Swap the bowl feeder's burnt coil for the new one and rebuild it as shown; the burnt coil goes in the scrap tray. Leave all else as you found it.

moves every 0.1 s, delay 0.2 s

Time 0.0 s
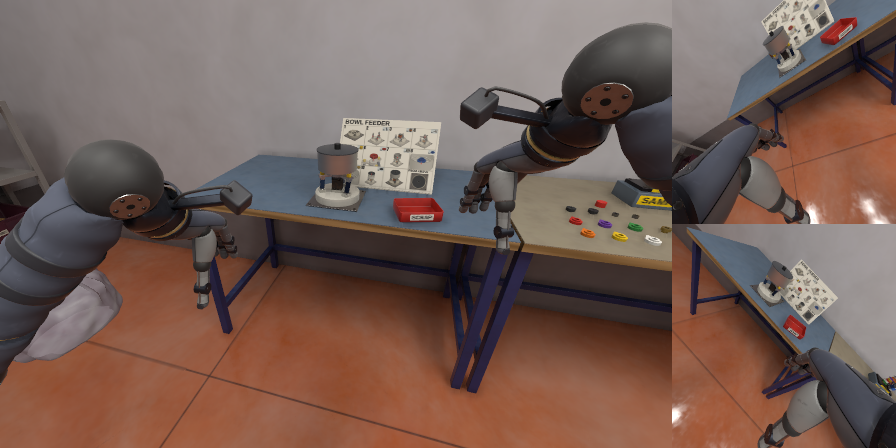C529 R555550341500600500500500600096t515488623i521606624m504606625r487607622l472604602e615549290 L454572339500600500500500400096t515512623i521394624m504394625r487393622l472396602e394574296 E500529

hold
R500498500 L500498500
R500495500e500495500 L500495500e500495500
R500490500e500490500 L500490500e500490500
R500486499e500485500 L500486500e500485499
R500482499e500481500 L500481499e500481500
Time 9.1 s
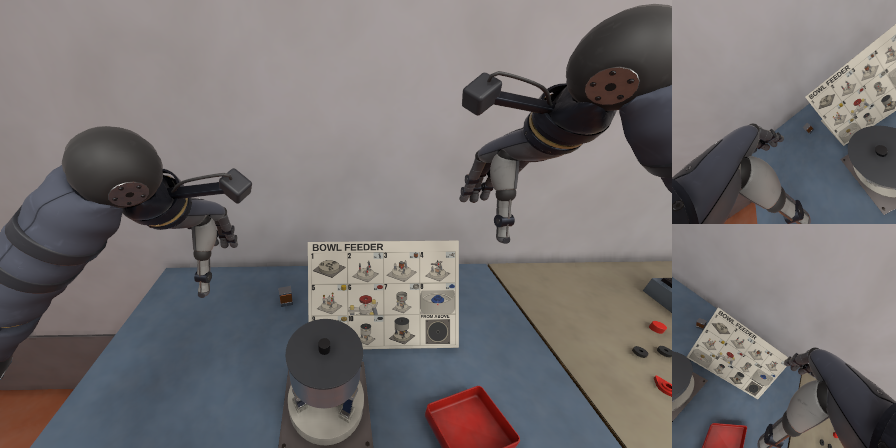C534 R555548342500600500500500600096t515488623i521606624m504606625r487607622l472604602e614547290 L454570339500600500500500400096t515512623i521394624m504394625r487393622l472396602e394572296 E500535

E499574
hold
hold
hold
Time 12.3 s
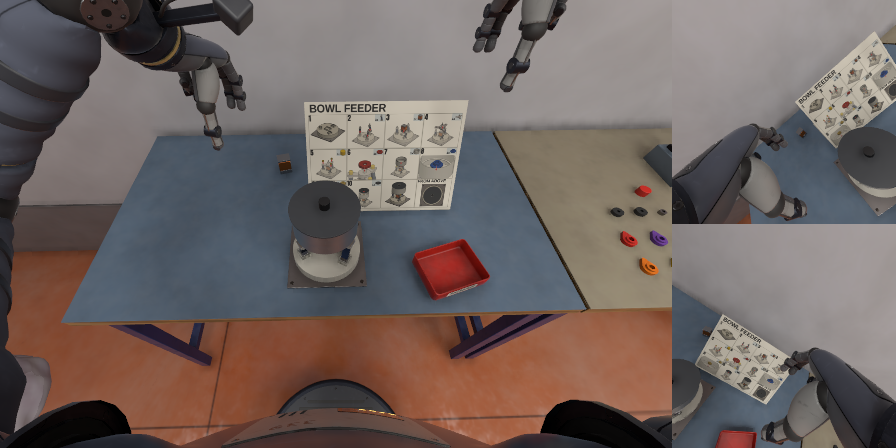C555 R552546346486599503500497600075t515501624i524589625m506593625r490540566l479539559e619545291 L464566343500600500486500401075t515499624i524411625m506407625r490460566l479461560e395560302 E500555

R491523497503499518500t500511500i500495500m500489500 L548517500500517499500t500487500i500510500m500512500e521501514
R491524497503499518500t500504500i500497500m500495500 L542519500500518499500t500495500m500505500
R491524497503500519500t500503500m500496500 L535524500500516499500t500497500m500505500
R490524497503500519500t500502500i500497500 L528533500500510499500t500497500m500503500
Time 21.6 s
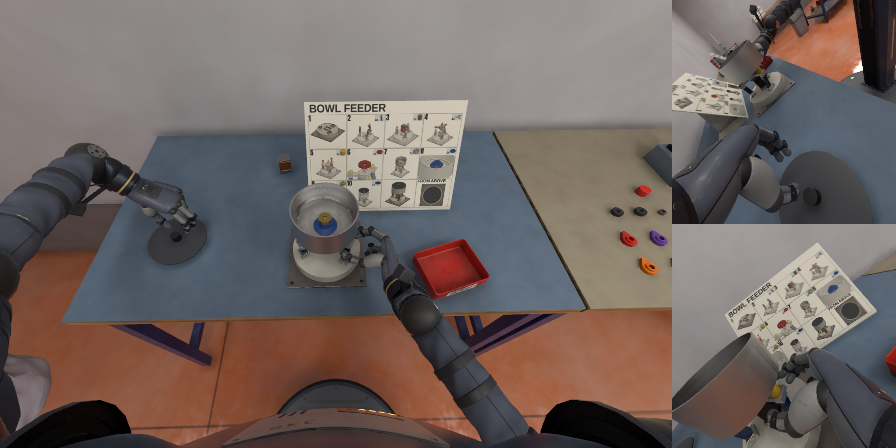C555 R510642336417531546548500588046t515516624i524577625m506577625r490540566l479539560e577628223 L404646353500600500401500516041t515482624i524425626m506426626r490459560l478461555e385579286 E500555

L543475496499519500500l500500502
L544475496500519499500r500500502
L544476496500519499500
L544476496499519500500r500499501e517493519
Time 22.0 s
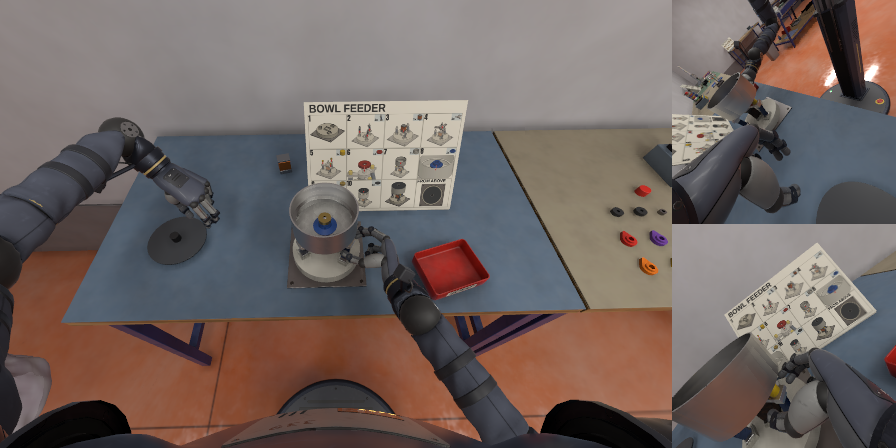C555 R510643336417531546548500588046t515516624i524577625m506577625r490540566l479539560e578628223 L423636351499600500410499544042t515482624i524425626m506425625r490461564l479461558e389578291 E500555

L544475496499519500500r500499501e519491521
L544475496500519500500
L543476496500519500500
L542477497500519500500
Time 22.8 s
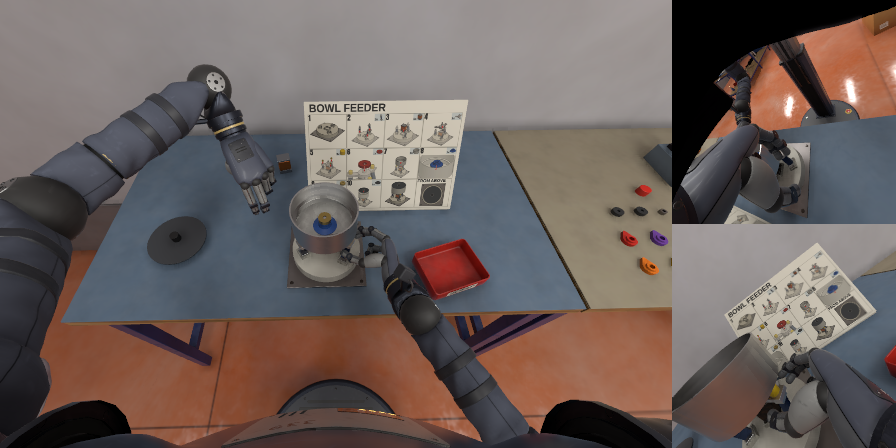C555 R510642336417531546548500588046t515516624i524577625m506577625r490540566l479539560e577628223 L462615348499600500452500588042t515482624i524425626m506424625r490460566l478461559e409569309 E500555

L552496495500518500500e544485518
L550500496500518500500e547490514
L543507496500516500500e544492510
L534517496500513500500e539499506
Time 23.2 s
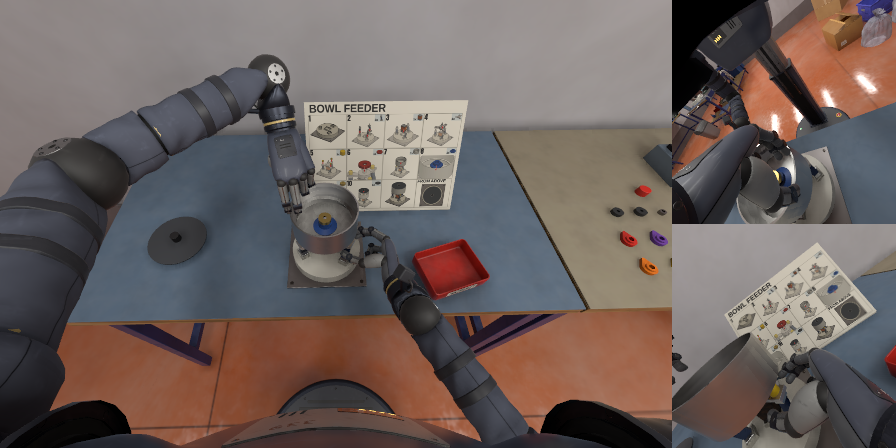C555 R510642336417531546548500588046t515516624i524577625m506577625r490540566l479539560e577628223 L482613346500600500475500597042t515482624i524425626m506424625r490460566l478461559e428563316 E500555

L519527498500507500500e525508501
L506534499e512515498
L500528500501500499500e503512498
L499517500
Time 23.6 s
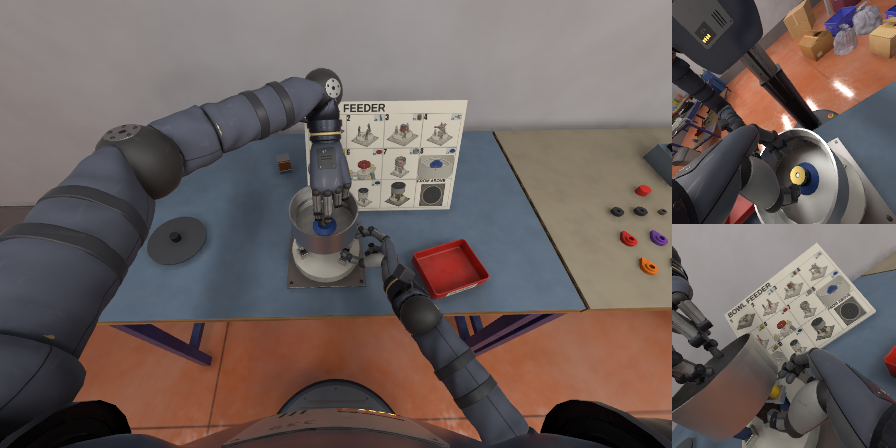C555 R510642336417531546548500588046t515516624i524577625m506577625r490540566l479539560e577628223 L494624345499600499490500600042t515482624i524425626m506424625r490460566l478461559e440566318 E500555

L500507500
hold
L500500500
hold
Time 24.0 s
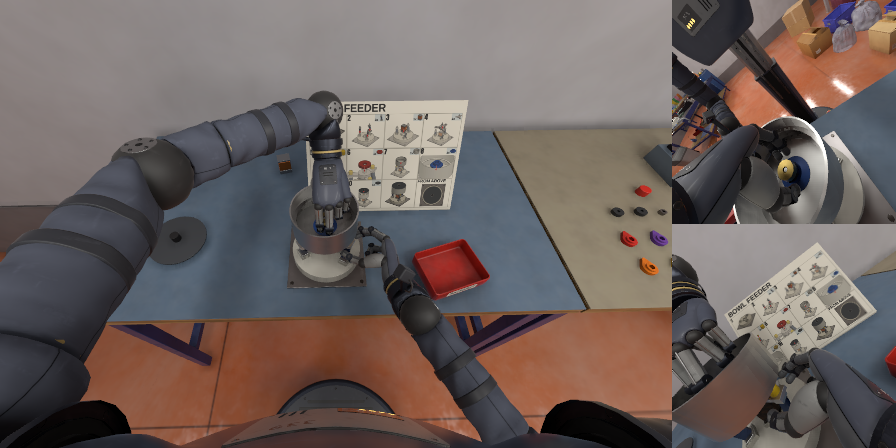C555 R510642336417531546548500588046t515516624i524577625m506577625r490540566l479539560e577628223 L494629345500600500490500600042t515482624i524425626m506424625r490460566l478461559e441568317 E500555

hold
hold
Rt500506500i500495500m500495500 Lt500492500i500509500m500508500
Lt500488500i500512500m500511500
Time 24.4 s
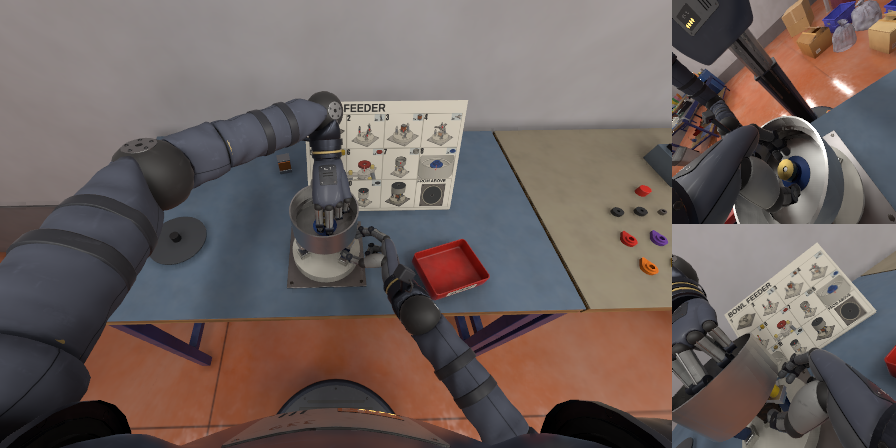C555 R510642336417531546548500588046t515516624i524577625m506577625r490540566l479539560e578628223 L494629345500600500490500600042t515482624i524425626m506424625r490460566l478461559e440568317 E500555

Ri500495500 Lt500488500i500513500m500511500
Rt500504500i500495500m501495500 Lt500491500i500506500m500505500
Rt500503500i500496500 Lt500500499i500502500m499500500
Rt500503500i500496500m500495500 Lt501489497i499507498m500505498r500500499
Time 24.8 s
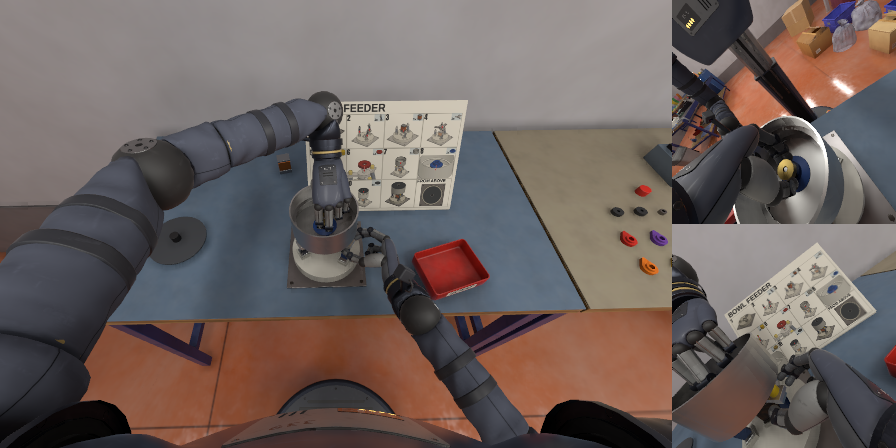C555 R510642336417531546548500588035t515522624i524571625m506572625r490540566l479539560e577628223 L494629345500600500490500600023t515473625i524436626m506434625r490460566l478461559e440568317 E500555

Rt500504500i500496500m500495500 Lt502477492i498512495m500511495r500500497l501500497
Ri500496500m500495500 Lt503469488i497516494m500514494
Rt500504500i500495500m500495500 Lr500500497
Rt500504500i500495500m500495500 Li498516494m499514494r500500497l501500498
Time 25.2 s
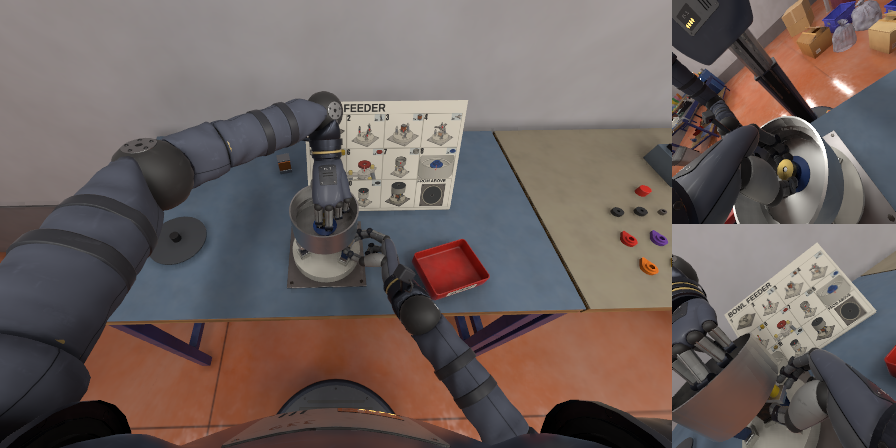C555 R510642336417531546548500588024t515527624i524565625m507565625r490540566l479539560e577628223 L494629345500600500490500600020t516471624i523437625m507435625r490460563l479461557e440568317 E500555

Rt500504500i500495500m500495500 Ll500500498
Rt500504499i500498499m500498499 Lr500500497l500500498
Rt501516495i499493497m499494496r500500498l500500498 Lr500500497l500500498
Rt502527490i498488495m499489494r500500497l501500497
Rt503529488i498486495m499487494 Lr500499498l500499498
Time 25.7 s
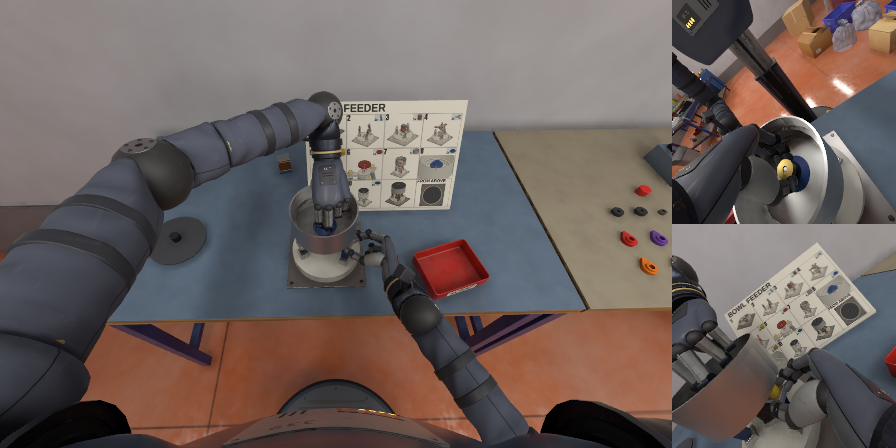C555 R510642336417531546548500588019t515528624i524563625m506562625r490540566l479539560e577628223 L494629345500600500490500599019t516471624i525438625m506435625r490460560l479461554e440568317 E500555

Ri497486495m500486494r500500497l501501497
Rt503527489i497488496r500500497
Rl500500498 Lr499499499l500499499
Rr500500497l500500498
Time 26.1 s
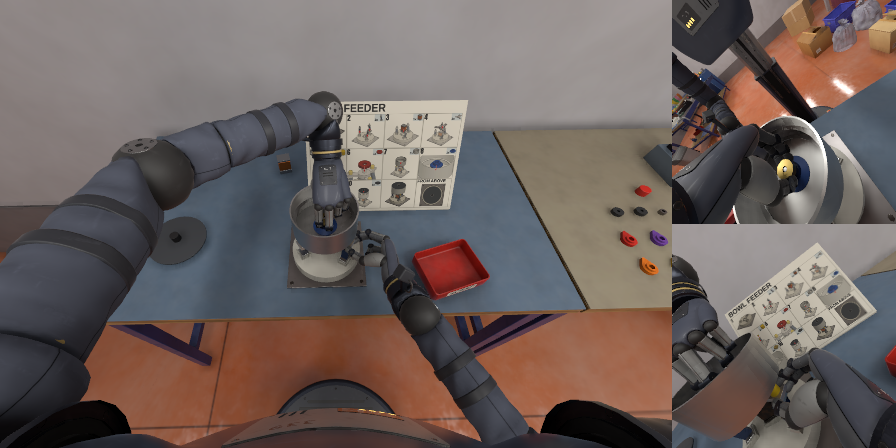C555 R510642336417531546548500588014t515532623i524560624m506561624r490540562l479540556e577628223 L494629345500600500490500599019t516471624i525438625m506435625r490459558l479460552e440568317 E500555

L500500500
Rr500501497l500501498 L500501500t501471488r500499499l500499499
hold
L500501500500496500500
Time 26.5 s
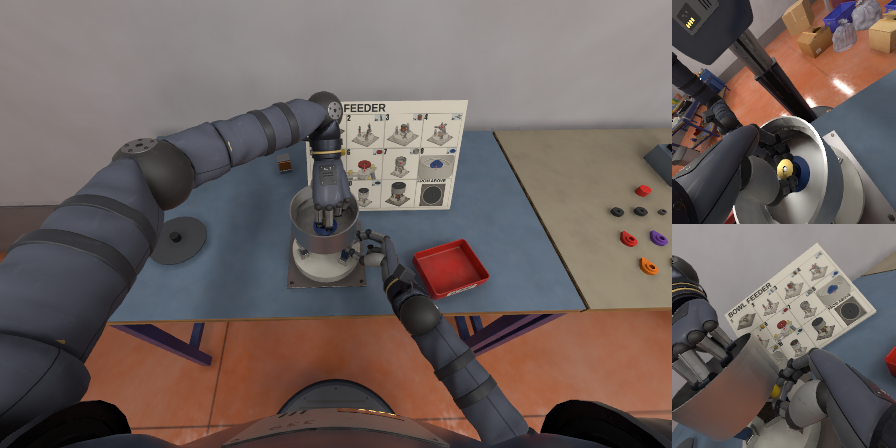C555 R510642336417531546548500588014t515532624i524560624m506561625r490540559l479540554e577628223 L494629345500600500490500599019t516471624i525438625m506435625r490459557l478459551e441568317 E500555

Rt504527489r499501498l500501498 L500501500500489500500
L500501500500482500500
L500501500500476500500
Rm499486493r500502499 L501501500500472500500
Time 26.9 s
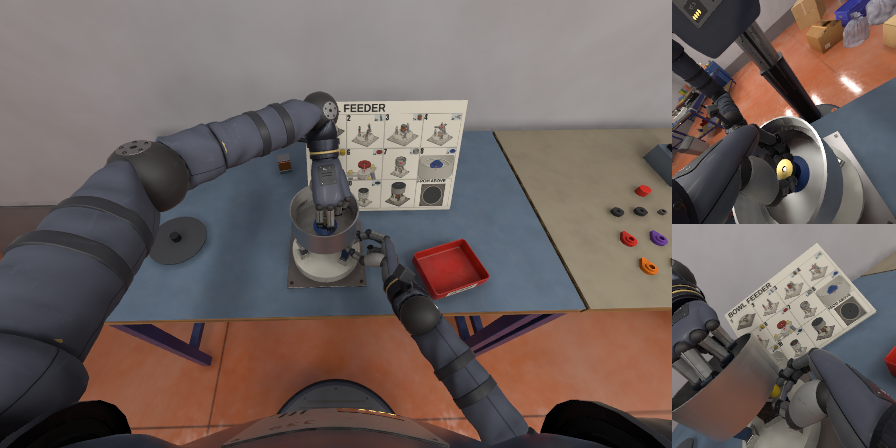C555 R510642336417531546548500588014t515532624i524560624m506561625r490541556l478541551e577628223 L494629345500600500471500596019t513471624i525439625m507434625r490458556l478458551e437569317 E500555

L501501500500469500500t507471489m499516494r500499499e471505494
L501501501500464499500
L502500501500457499500t512471489i497511496m498518493e458503487
L502500502500453500500
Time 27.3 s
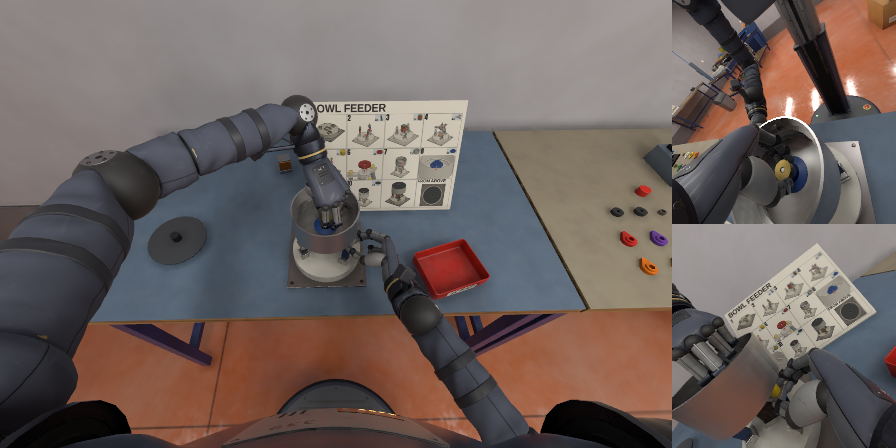C555 R510642336417531546548500588014t515533623i523561625m505562625r490543556l478541551e578628223 L494629344499600500435500576018t508470623i524442624m508433625r490457556l478458551e424571314 E500555

L501500502501451500500t515471489i497509497m498520492
L500499502501452499500i497512496e462493484
L499499502501456499500t505471489i497515495m500516493
L499499501500459500500
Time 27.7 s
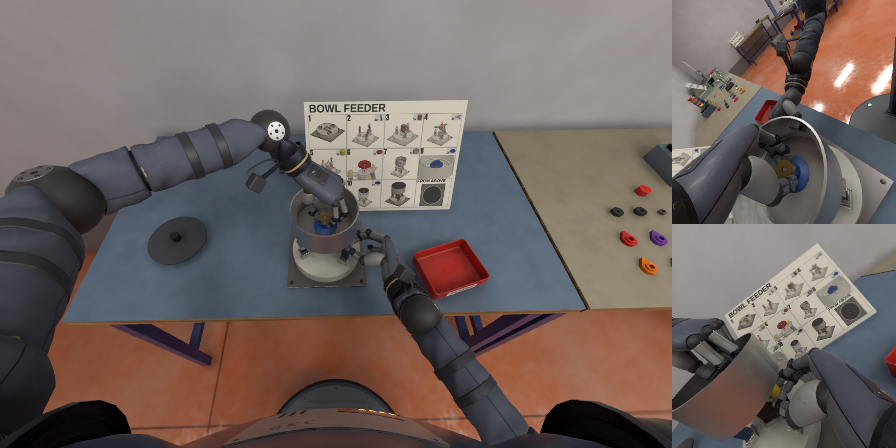C555 R510642336416531546548500588014t515533623i523561625m505561625r490543556l478541551e577628223 L494629344499600500401500515018t519470624i524438625m506435625r490457556l478458551e407570307 E500555

L499499501500461500500t500472489i497517493e484497491
L499500501501462500500
L499500501501462500500
L498500501500461500500
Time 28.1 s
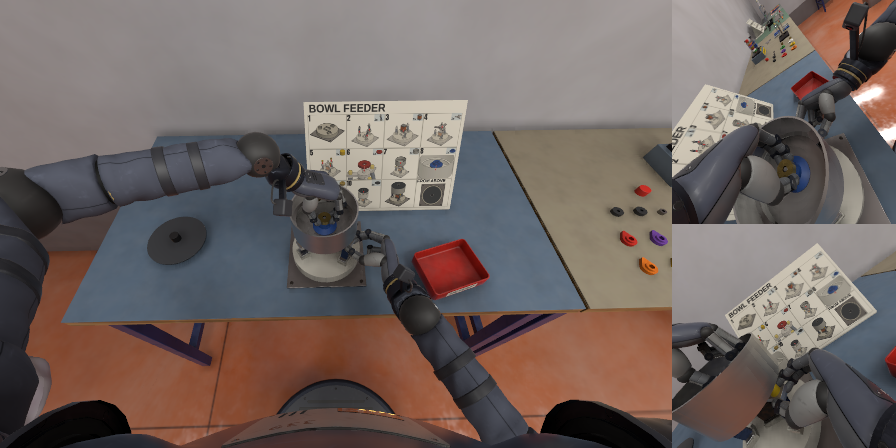C555 R510642336416531546548500588014t515533623i523561625m505561625r490543556l478541551e577628223 L494629344500600500412500452018t519470624i525438625m506435625r490457556l478458551e400568304 E500555

L498500501500459500500
L499500501501456501500t499472489i496516494
L498500501501453501500
L498500501500451501500
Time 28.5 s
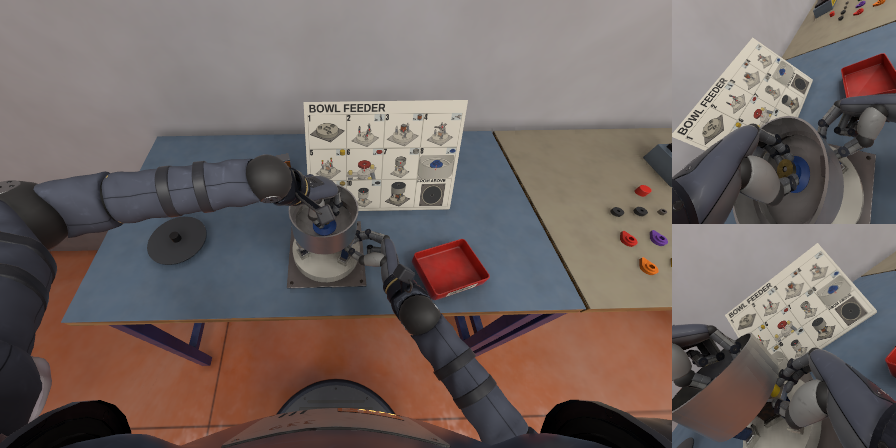C555 R510642336416531546548500588014t515533623i523561625m505561625r490543556l478541551e577628223 L494628344500600500457500410018t519470624i524438625m506435625r490457556l478458551e403575304 E500555

L498500501500453501500e537516511
L498500500500459501500
L498500500500468501500
L498500500500483501500
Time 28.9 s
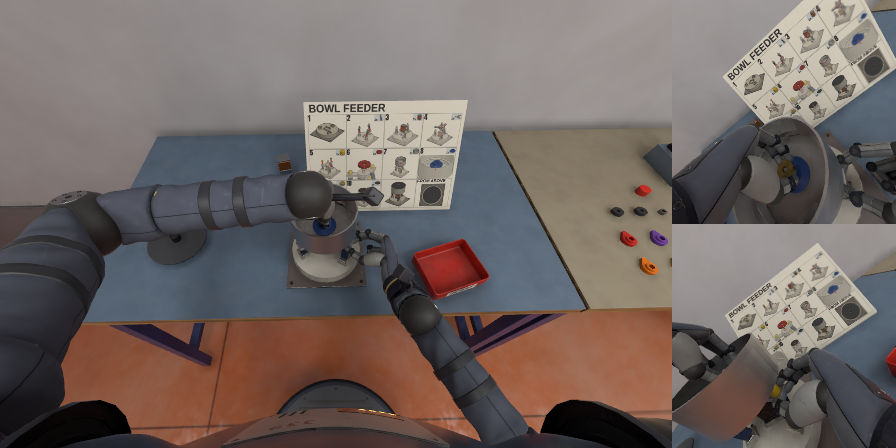C555 R510642336416531546548500588014t515532624i523560625m505561625r490543556l478541551e577628223 L494628345501600500521500402018t518470624i524438625m506435625r490457556l478458551e417583307 E500555

Lt498472488
L497500499500499501500
hold
hold
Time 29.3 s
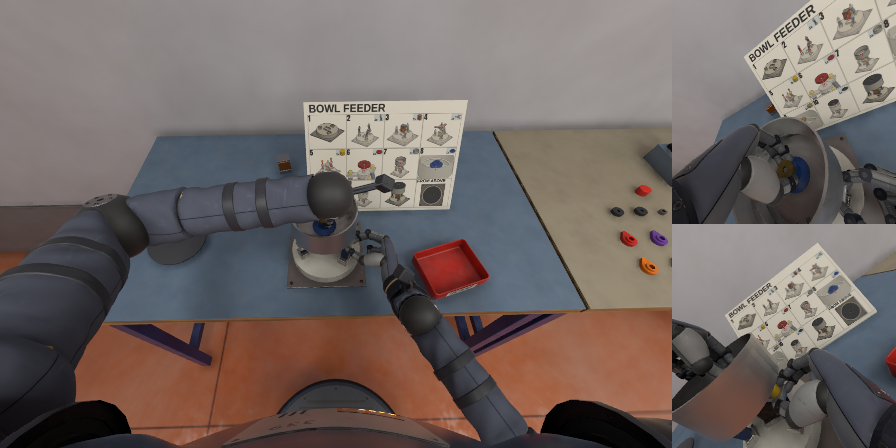C555 R510642336416531546548500588014t515532624i523560625m505561625r490543556l478541551e577628223 L494628345501600500531500405019t518470624i524438625m506435625r490457556l478458551e421584308 E500555

L500500500500500500500
Lt497472489i498515494
hold
hold
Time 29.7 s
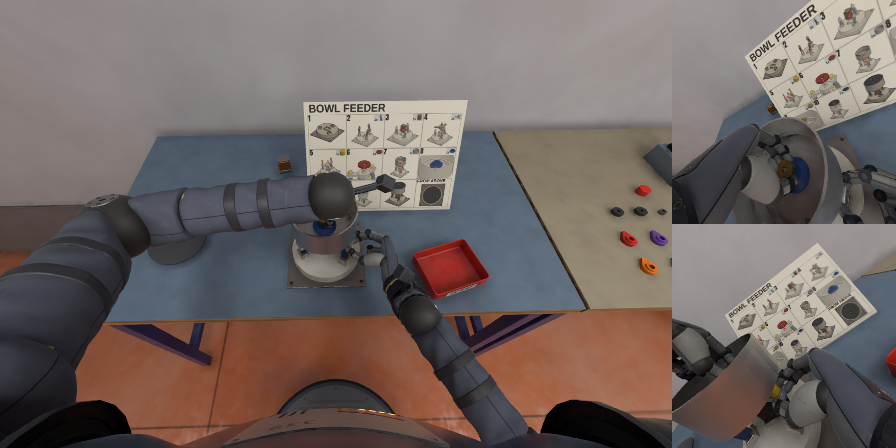C555 R510642336416531546548500588014t515532624i523560625m505561625r490543556l478541551e577628223 L495628345501600501531500405018t517471624i524439625m506435625r490457556l478458551e422585308 E500555

L500500500500500500500
hold
Rt503526489i498487495m500485493
hold
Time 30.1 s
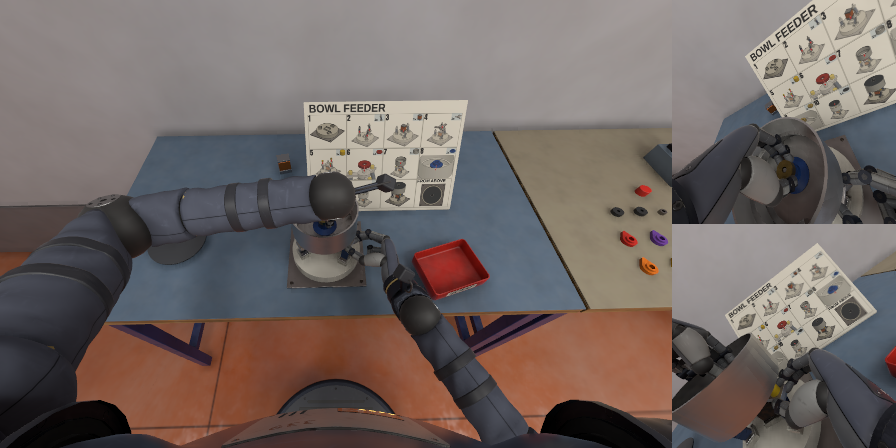C555 R510642336417531546548500588014t515532624i524560625m505561625r490543556l478541551e577628223 L495629345501600501532500405018t516471624i525439625m506435625r490457556l478458551e422585308 E500555

Ri498488496m500486494 Lt499474490i497512496m499514494
Rt501518494i498492498m500490496r500501498l500501498 L498500500500501501500t499488497i499505499m500506498
Rt500509497i498496499m501494497 L497499500499503501500t500501500i500499500m500499500
Rr500501499l500501499 L496500500499512501500t500502500i500499500m500498500
Rl500500501 L497500500500524501500t499503500i500498500m500497500
L498500499500536501500t499503500i500497500m500496500
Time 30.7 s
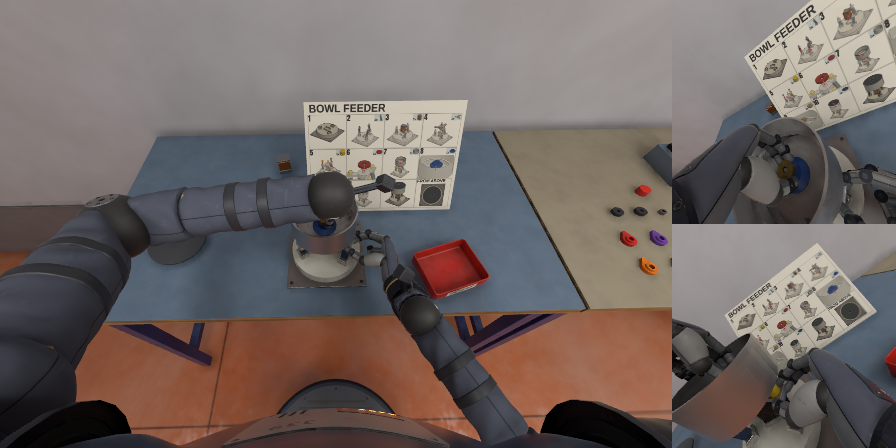C555 R510642336416531546548500588015t515531624i524560625m506561625r490544554l478543549e577628223 L494628345500600500525500403023t517473624i525437625m506434625r490457556l478458551e420584308 E500555

L499500500500546500500t499504500i500493500m500496500r500501502l500501501e462481491
Rm500494498r500499501 L500500500500550500500t499503500i499493500r500502506l501502505
L500499499500551499500t499501500r500501504l500502504
L501499499500548499500i499498500r500502504l501502504e477477494
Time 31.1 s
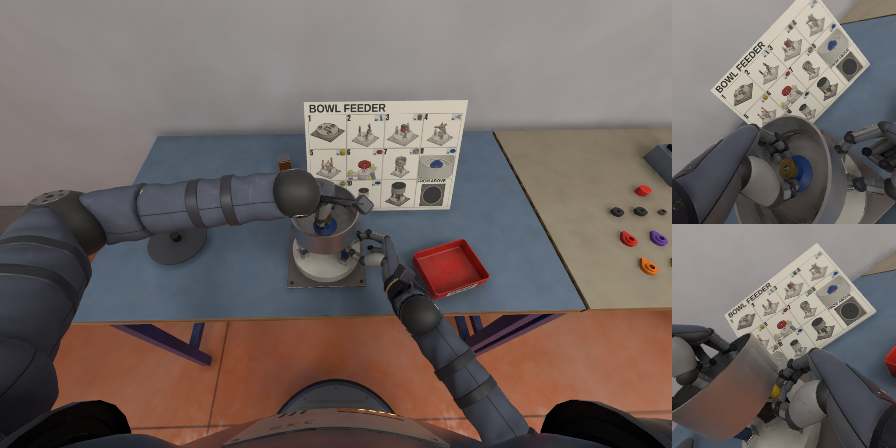C555 R510642336417531546548500588015t515531624i524560625m506561625r490544555l478542550e578628223 L494629345499600500464500407032t516478624i525431625m506430625r490458558l478459552e406577304 E500555

L500499501500543499500i499500500r500501505l500501504e488473501
L500499501500540499500
L500498501500538499500i500501500r500499503l500499503
L501498501500536498500r500500502l501500502
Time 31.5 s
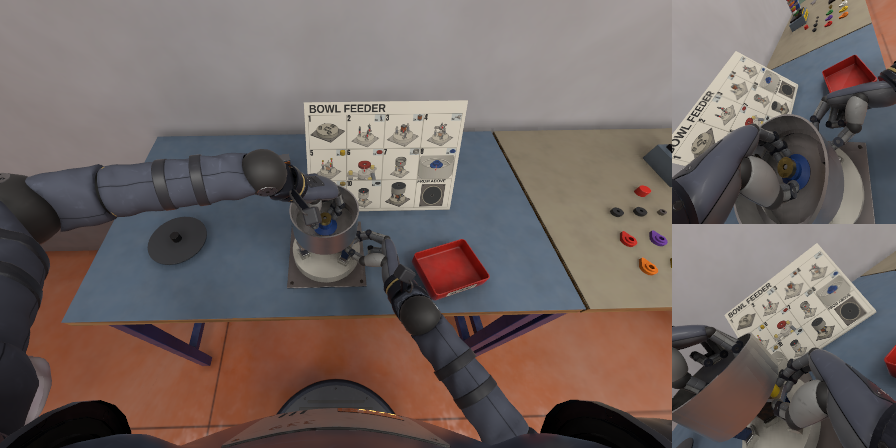C555 R510642336417531546548500588015t515531624i524560625m506561625r490543556l478542550e577628223 L494629344499600500415499448033t515477624i524429626m506429625r490460564l478461558e400568304 E500555

L501499501500537499500
L500500501500539499500
L501500501500541499500
L501500500500544500500
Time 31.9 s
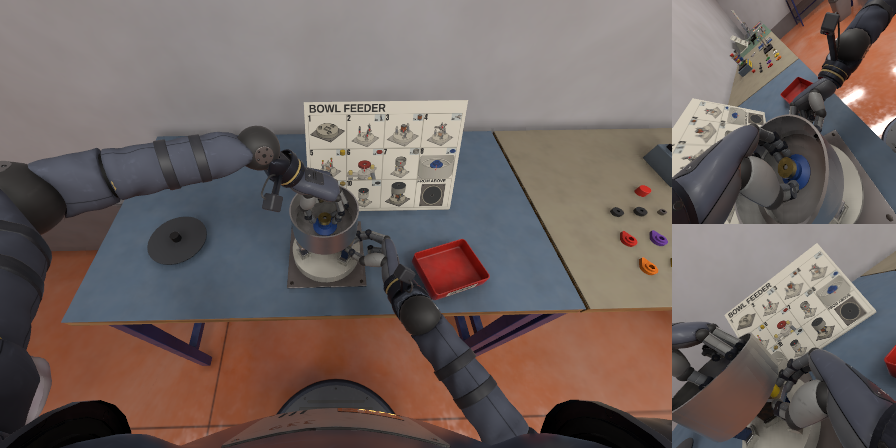C555 R510642336417531546548500588015t515531624i524560625m506562625r490543556l478542550e577628223 L494629345499600500400499502033t515477624i524429626m506429625r490460566l479461560e404568306 E500555

L501499500500548500500
L500500500500550500500e544499517
Rt502510498m500494497 L500500500500550500500
L500500501500550501500e550489514
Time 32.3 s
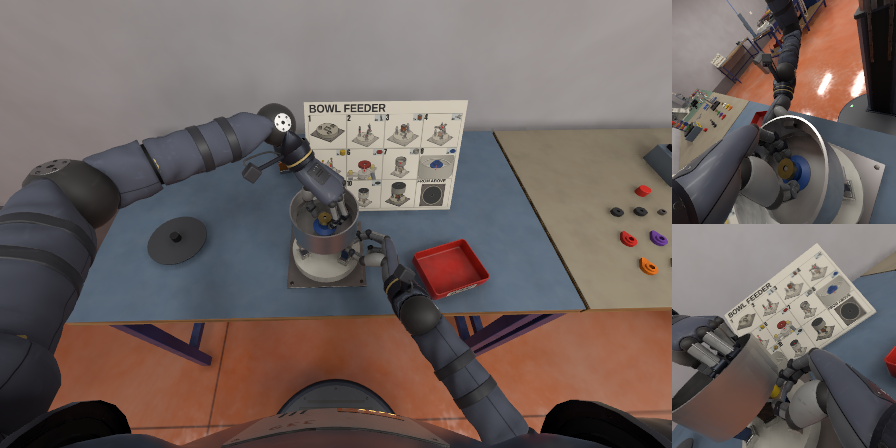C555 R510642336417531546548500588015t515531624i524560625m506561625r490543556l478542550e577628222 L494629345500600500425500566033t515477624i524429626m506429625r490460566l479461560e420570313 E500555

L500500501501549501500
Rt501511497m500493497 L500499501501543501500e542488508
L500500501500535501500
L499500501500521501500
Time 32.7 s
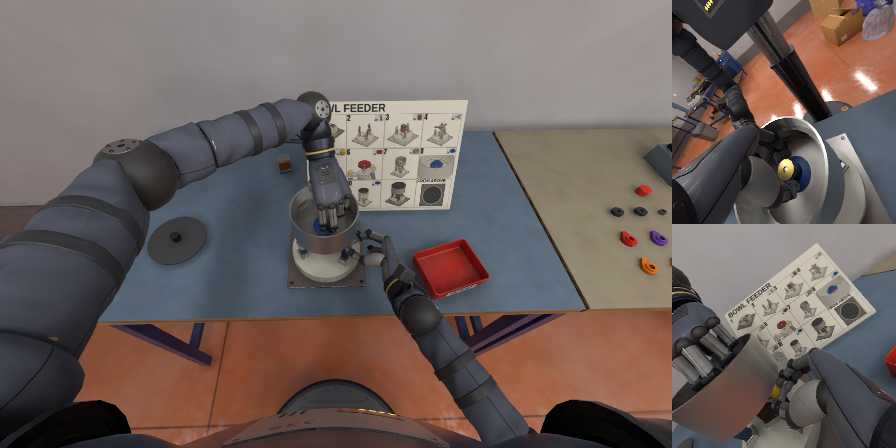C555 R510642336417531546548500588015t515531624i524560625m506561625r490543556l478542550e577628223 L494628344501600500486500599033t515477624i524429626m506429625r490460566l479461560e439566317 E500555

hold
L499500500501501501500
hold
hold
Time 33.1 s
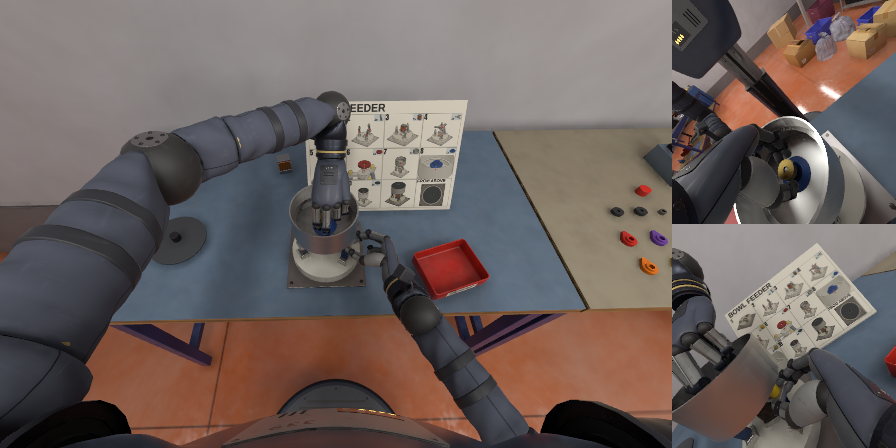C555 R510642336417531546548500588015t515531624i524560625m506561625r490543556l478542550e577628223 L494628345500600500505500600033t515477624i524429626m506429625r490460566l479461560e444565318 E500555

Lt500496500i500504500m500503500
L500500500500498500500t500488500i500512500m500511500
L500500500500489500500t500488500i500513500m500512500
L500501500500479500500t500498500i500501500m500500499
L499501500500466500500t501490497i499501498m500500498r500500498l500500499
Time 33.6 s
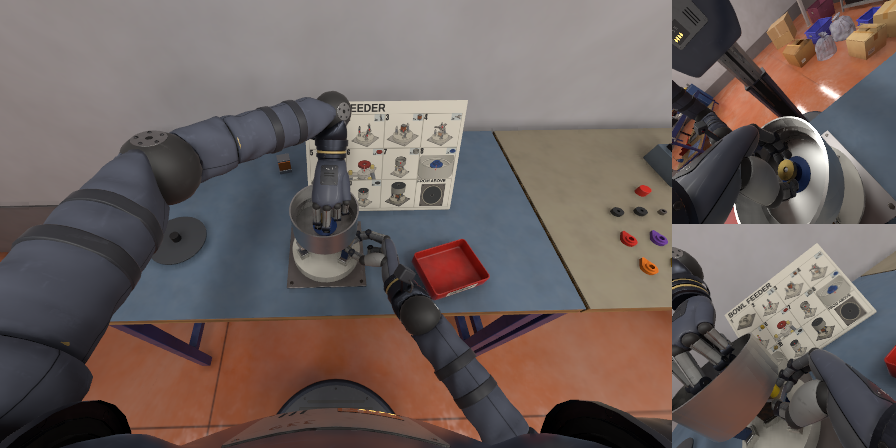C555 R510642336416531546548500588015t515531624i524560625m506561625r490543556l478542550e577628223 L494628345500600500498500600023t515474625i525436626m506435626r490460566l479461560e442566318 E500555

L499501501500455500500t503481493i498505497m499505496r500500497l500500497e458505494
L499500500500450499500t503478492i498509496m499509496
L500500500500449499500t503481493r500500497l501500497
L500499500501449499500t503479493i498512497m500512496r500500497l501499497e451500485
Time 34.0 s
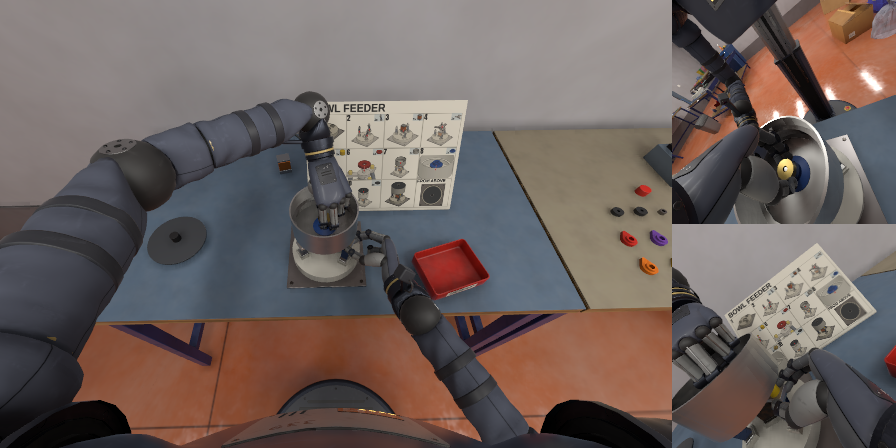C555 R510642336416531546548500588015t515531624i524560625m506561625r490543556l478542550e577628222 L494629345499600500441500580021t515470624i524436625m506434625r490460563l479461557e426568315 E500555

L500499500501450499500
L500499501500453499500t501482494i498511497m500511497r500500497l500500498
L500500501500456499500t502479493i498511496m500511496r500500497l500500498e471487488
L500500501500459500500l500500498
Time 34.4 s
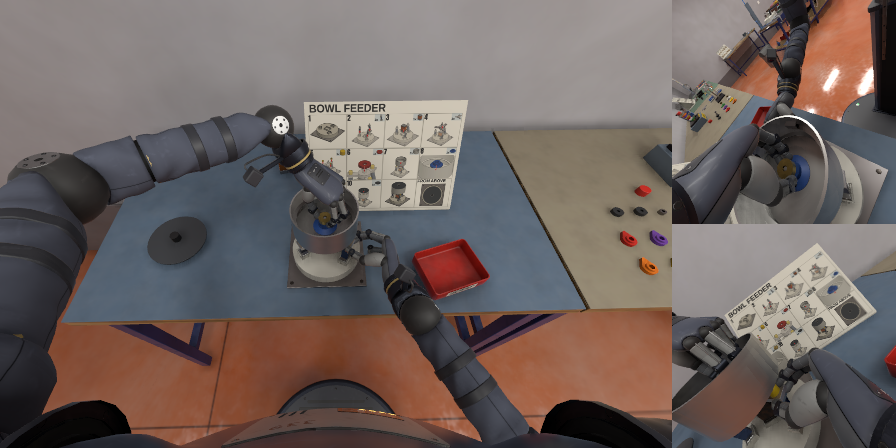C555 R510642336416531546548500588015t515531624i524560625m506561625r490543556l478542550e578628223 L494628345500600500404499527020t516470624i524436625m506434625r490460561l479460554e407567308 E500555

L499500501500463500500r500499498l500499498e485490493
L499500501500466500500
L499500501500466500500
L499500501500464500500t500486496i499508498m499508497r499499499l500499499
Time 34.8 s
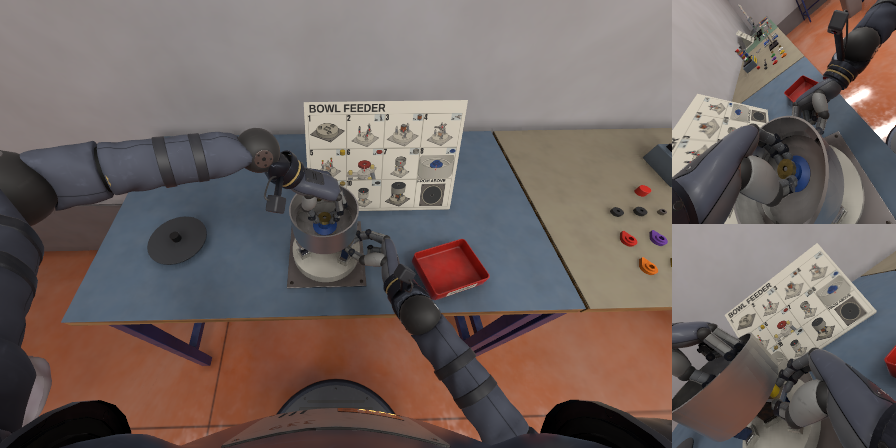C555 R510642336416531546548500588015t515531624i524560625m506561625r490543556l478542550e577628223 L494629345500600500405500469020t516471624i524436625m507434625r491460558l479460552e400563305 E500555

L499500501500463500500
L499500501500458501500t500483495i499509498m499509497r499499499l500499499
L499500501500452501500t500484495m500509497r500499499
L500500501501449500500t500483495r500498499
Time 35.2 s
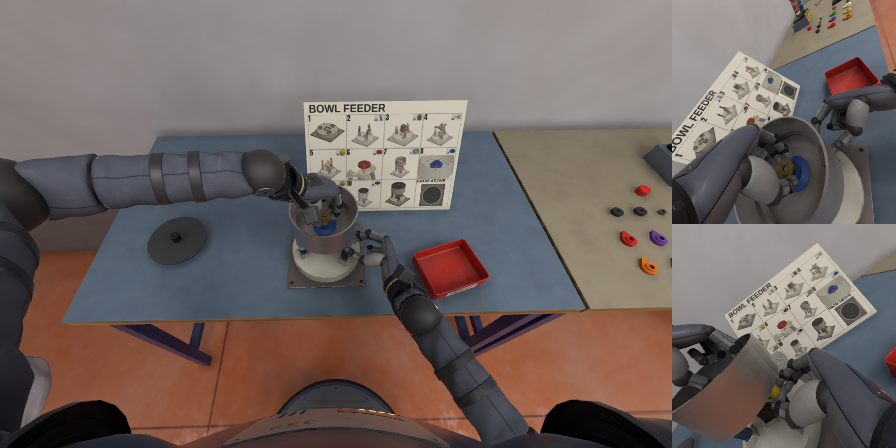C555 R510642336416531546548500588015t515531624i524560625m506561625r490543556l478542550e577628223 L494628344500600499441499419020t516471624i524436625m506434625r490459557l478459551e402568305 E500555

L499500501501450500500t500481494i498510497m500510496
L499500501500455501500e536513512
L499500501500463501500t501483495i498508497m499509497
L499500500500477501500t500485496i498507498m499508498
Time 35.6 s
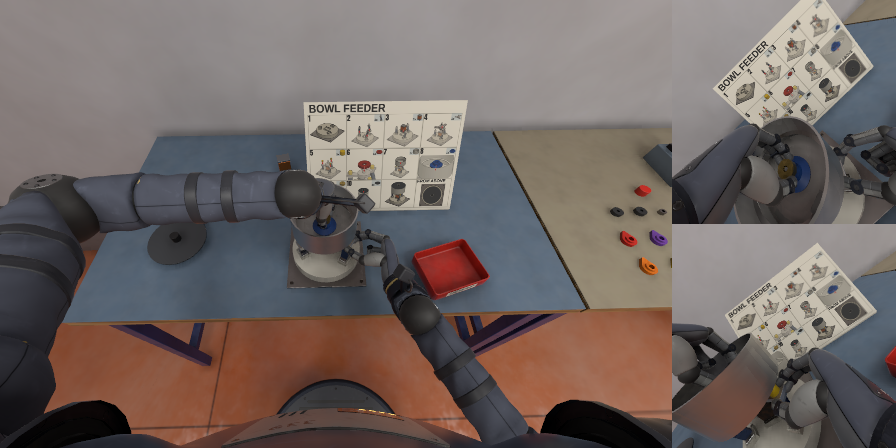C555 R510642336416531546548500588015t515531624i524560625m506561625r490543556l478542550e577628223 L494628345501600500510500400020t515471624i524437625m506434625r490457556l478458551e416576309 E500555

hold
L498500500t501482495i498508498m500509497
Lt501480493i498509497m500510496
Lt501477492i498510496
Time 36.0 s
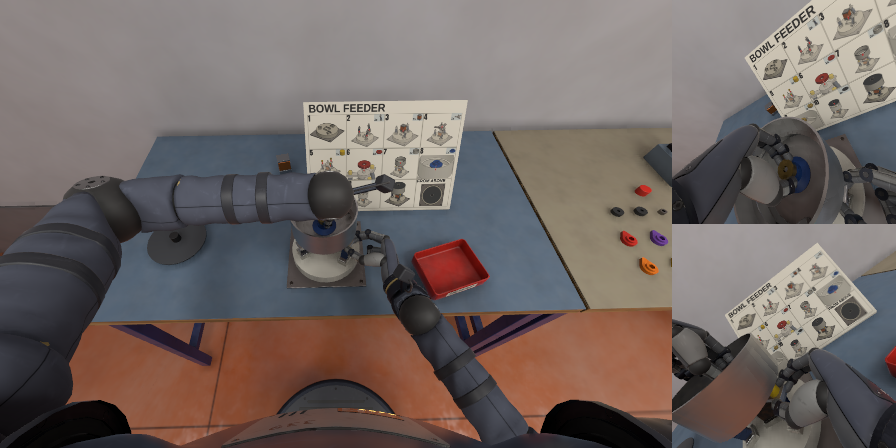C555 R510642336416531546548500588015t515531624i524560625m506561625r490543556l478542550e577628223 L494628345500600500530500405021t515472624i524437625m506435625r490457556l478458551e421578311 E500555

L500500500500500500500
Li499510497m500510496
hold
hold
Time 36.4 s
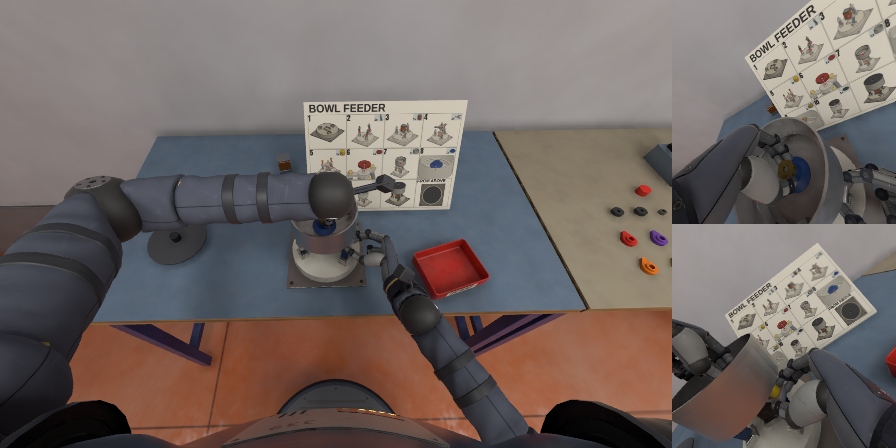C555 R510642336416531546548500588015t515531624i524560625m506561625r490543556l478542550e577628223 L494628345500600501531501405020t515471624i524437625m506435625r490457556l478458551e421578311 E500555

L500500500500500500500
hold
hold
hold
L500500500500500500500
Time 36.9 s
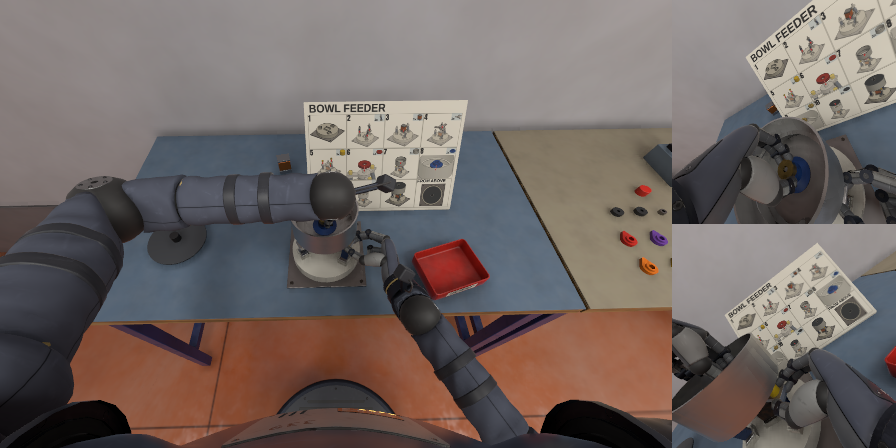C555 R510642336417531546548500588015t515531624i524560625m506561625r490543556l478542550e577628223 L495628345500600501531501405020t515471624i524437625m507435625r490457556l478458551e422578311 E500555

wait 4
L498500500499501500500t501489497i499505499m500506498
L497500500499504500500t500501500i500501500m500501500
L498500500500515500500t500501500i500499500m500499500
L499500500500527500500t499502500i500497500m500497500
